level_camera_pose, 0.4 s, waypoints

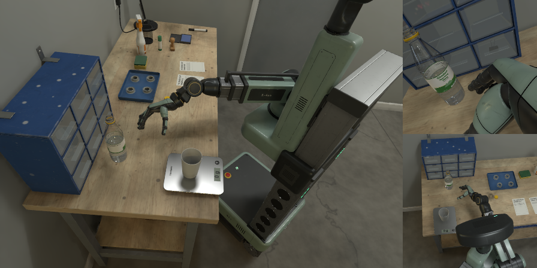R -126 696 655, -21 60 -78, -94 9 32, 86, tips 15 -5 124, 21 95 127, 4 98 125, -13 99 122. Camera 791, 7 73 68, 100 -10 0
R468674414479560422406509532086t500500500i500500500m500500500r500500500

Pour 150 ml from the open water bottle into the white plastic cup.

R454674416477526406403505525087t500499499i500506498
